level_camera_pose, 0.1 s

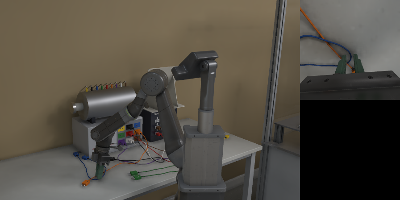R -239 760 1446, -16 98 -8, 45 0 -89, 19. Base. Camera 781, 0 25 97, 100 -1 0
R440690612484598492545500411019 B500500500

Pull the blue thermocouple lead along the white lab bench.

R440691611484598492545500411019
